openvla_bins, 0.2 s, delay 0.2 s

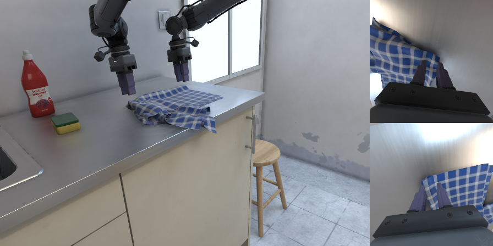R -9 -187 1089, 15 94 30, 68 12 -72, 29. L -198 -113 915, 15 94 30, -70 -11 70, 28. Base. Camera 1203, -7 -92 -38

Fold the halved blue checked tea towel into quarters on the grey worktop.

139 119 114 137 149 141 123 140 120 119 130 102 124 115 128 128 128
